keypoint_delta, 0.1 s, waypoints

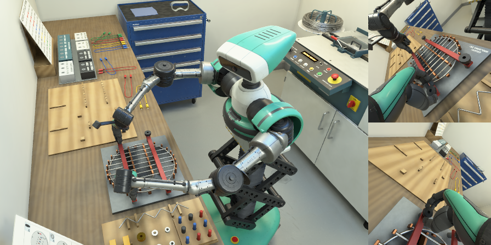R -277 902 1002, -1 100 -1, -37 1 93, 23, tips 15 29 124, 24 67 125, 7 66 125, -10 43 56, -22 41 51. L -174 899 700, -1 100 0, 14 0 -99, 22, tips 18 -28 124, 24 -64 125, 6 -65 126, -10 -43 56, -22 -41 51. Base. Camera 965, 1 63 78, 100 -1 0

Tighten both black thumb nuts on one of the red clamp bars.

R500499501497500494503500506t499499500i500501500m500501500r500500500l501499501 L498500501496499505506499497t498500500i500501499m500500500r500501500l501501501 B500500500
